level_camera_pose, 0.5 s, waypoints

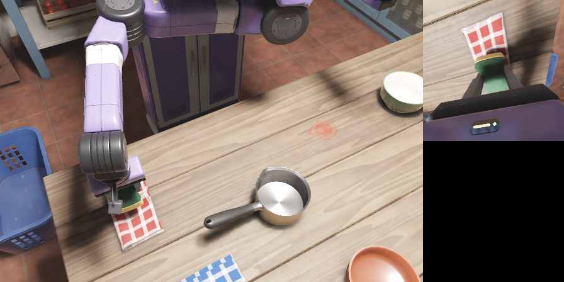R -215 742 412, -9 97 24, -92 1 -40, 51. Camera 823, 0 80 61, 100 0 0
R446685353491597524408501460051

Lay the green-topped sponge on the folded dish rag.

R446698353490597524408500460050
